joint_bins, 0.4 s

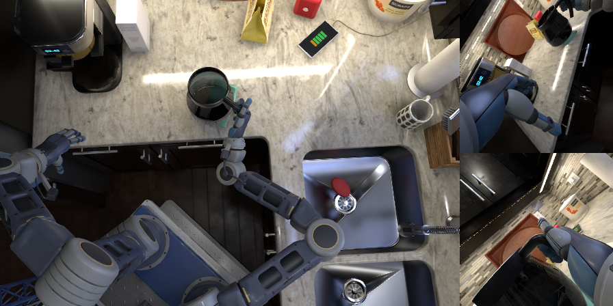R joints 22 92 74 121 146 70 -153, 677 212 1079, 25 92 28, 95 -29 10, 0, tips 46 84 66, 18 38 64, 4 40 60, -10 40 56. L joints 79 -11 -16 133 40 59 -103, 273 407 1138, 0 0 -100, -97 -24 0, 81, tips 12 11 103, 18 -89 104, 3 -89 105, -11 -91 102. Torso joints 564. Camera 414 -28 2110, 14 13 -98, 67 -75 0

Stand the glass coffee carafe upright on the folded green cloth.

135 127 125 128 124 125 133 0 128 128 128 128 128 128 128 128 128 128 128 128 128 128 128 128 128 128 128 253 128 128 128 128 128 128 128 128 128 128 128 128 128
